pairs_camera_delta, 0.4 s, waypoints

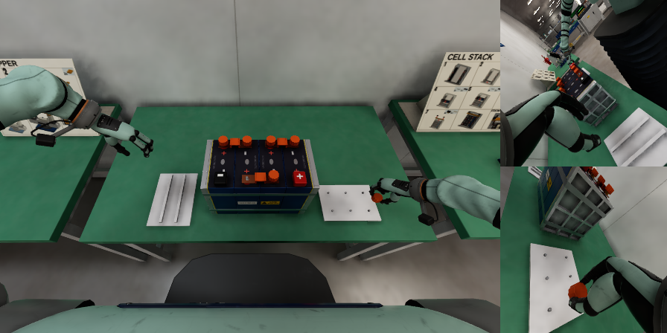R 409 98 655, 1 54 84, -64 -64 41, 13, tips 13 21 104, 13 56 105, 5 36 58. L -294 -36 526, 0 54 84, -100 1 -1, 38, tips 13 -14 104, 18 -65 105, 3 -65 105. Base. Head 0 54. Camera 705, 0 -54 -84

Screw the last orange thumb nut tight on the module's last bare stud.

R: position x=-18 y=-53 z=-81 rotation rx=+0.0 ry=-0.6 rz=-0.2 grip=-13 thumb thumb_x=+1 thumb_y=+14 thumb_z=-4 index index_x=+2 index_y=-14 index_z=-4 middle middle_x=+0 middle_y=+0 middle_z=-4 | L: position x=+0 y=+0 z=+0 grip=+1 thumb thumb_x=+0 thumb_y=+0 thumb_z=+0 index index_x=+0 index_y=+0 index_z=+0 middle middle_x=+0 middle_y=+0 middle_z=+0
